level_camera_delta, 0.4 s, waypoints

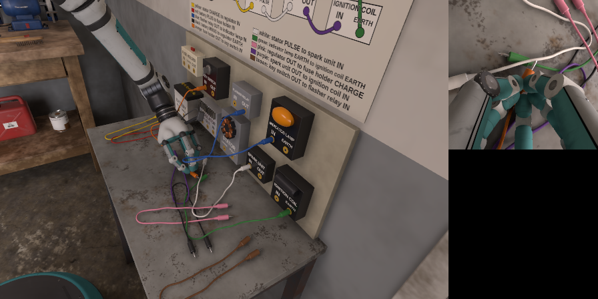R -73 526 622, 44 72 -54, -88 24 -40, 9, tips 0 -12 147, 11 -4 147, 8 10 147, -7 10 147, -11 -4 147. Base. Camera 553, 3 59 80, 100 -5 0

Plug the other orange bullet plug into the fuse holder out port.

R501501499501501502508t500494500i506498500m503504500r495502497l495502497 B500500500
